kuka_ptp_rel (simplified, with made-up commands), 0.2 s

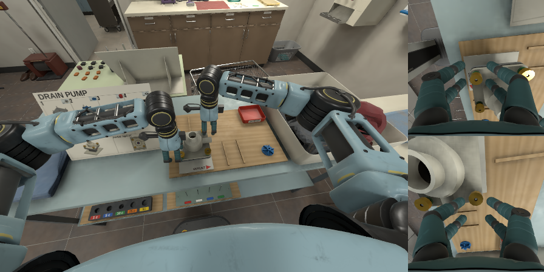R joints 81 29 -84 93 82 -92 70, 484 -84 130, 0 0 -100, 99 -11 0, 36, tips 19 -26 131, 19 26 131, -19 25 131, -19 -26 131. L joints 81 32 -87 115 82 -92 -103, 384 57 130, 0 0 -100, 99 -11 0, 36, tips 19 26 131, 19 -26 131, -19 -26 131, -19 26 131. Torso joints 713. Base. Head -9 54. Camera 126 -11 583, 57 -9 -82, -15 -99 0

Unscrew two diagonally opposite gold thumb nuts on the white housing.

R: PTP_REL {A1 -0.57, A2 -0.28, A3 -0.27, A4 -0.43, A5 -0.56, A6 0.54, A7 -0.11}
R: GRIP(36.1)
L: PTP_REL {A1 -0.58, A2 0.07, A3 -0.51, A4 -0.12, A5 -0.79, A6 0.56, A7 -0.13}
L: GRIP(36.1)
